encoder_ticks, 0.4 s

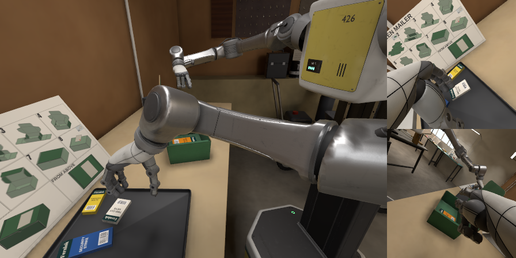R joints 30 77 -37 77 -46 81 84, 525 -415 1022, -1 24 -97, 0 97 24, 0, tips 30 105 101, 29 155 105, 5 37 83, -10 34 77. L joints 56 49 -63 99 46 -58 46, 722 162 950, -1 -1 -100, -93 37 0, 66, tips 12 -10 134, 25 -92 136, 7 -92 135, -12 -92 132. Torso joints 785. Camera 636 527 1263, -14 -89 -43, -98 17 -4
2384,2925,1627,2927,1528,2973,3004,0,30,105,101,29,155,105,5,37,83,-10,34,77,2684,2600,1327,3179,2571,1391,2573,66,12,-10,134,25,-92,136,7,-92,135,-12,-92,132,785

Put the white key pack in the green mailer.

2384,2925,1627,2928,1529,2973,3004,0,30,105,101,29,154,105,5,37,83,-10,34,77,2707,2541,1327,3034,2518,1360,2679,66,12,-9,134,25,-91,136,7,-92,135,-12,-92,132,784
